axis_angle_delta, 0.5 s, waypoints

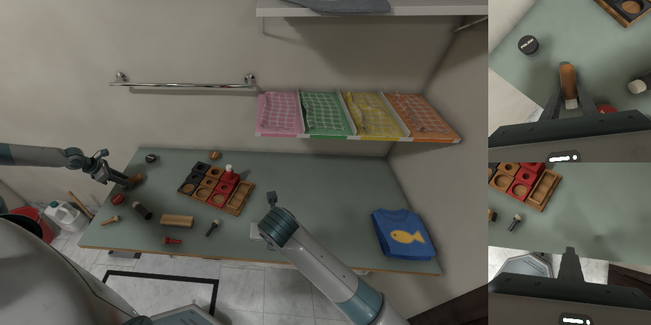R 487 -190 148, 34 16 -93, 42 -91 0, 0. L 466 550 21, 43 -19 -88, -40 -92 0, 37. Base. Camera 155 -303 834, 60 37 -71, 51 -86 -3

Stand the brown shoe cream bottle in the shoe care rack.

right position: 0.0 0.0 0.0; rotation: 0.81 0.59 -0.02 0.1
left position: 0.4 -0.6 3.7; rotation: 0.67 -0.24 -0.70 3.0; gripper: 2.7
base: 0.0 0.0 0.0
